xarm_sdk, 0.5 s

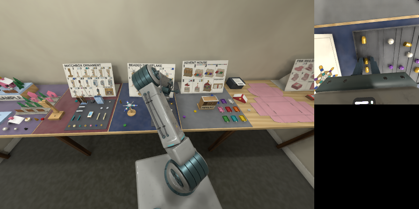R 598 -65 23, 0 1 -100, -98 18 0, 20. Base. Camera 0 134 712, 65 -14 -75, -21 -98 0
arm.set_servo_cartesian([597.7, -65.1, 23.5, 179.9, 0.4, -100.1])
arm.set_gripper_position(158)
base.move(0.0, 0.0, 0.0)

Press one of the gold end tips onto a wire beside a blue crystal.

arm.set_servo_cartesian([597.8, -64.8, 20.0, 180.0, 0.4, -100.0])
arm.set_gripper_position(65)
base.move(0.2, 0.0, 0.0)
